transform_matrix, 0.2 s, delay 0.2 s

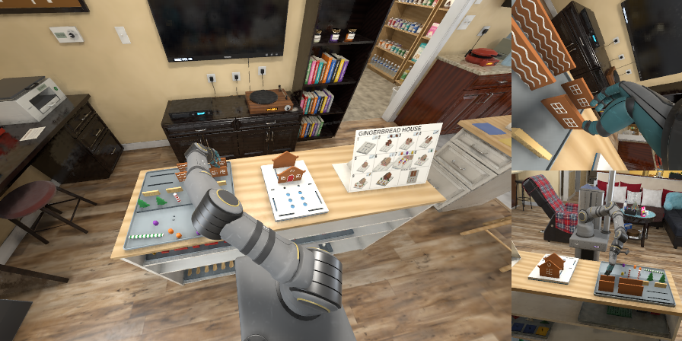R 604 227 951, 4 -34 -94, 100 0 4, 28, tips 13 19 104, 20 60 105, 6 60 105. Base. Camera 16 147 1554, 64 -11 -76, -17 -98 0
matrix: 0.013 0.999 0.039 0.604 0.941 0.001 -0.338 0.227 -0.338 0.041 -0.940 0.951; gripper: 0.028; thumb: 0.013 0.019 0.104; index: 0.020 0.060 0.105; middle: 0.006 0.060 0.105
base: 0.000 0.000 0.000

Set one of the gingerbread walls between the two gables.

matrix: 0.013 0.999 0.035 0.603 0.940 -0.001 -0.342 0.236 -0.342 0.037 -0.939 0.949; middle: 0.006 0.061 0.105
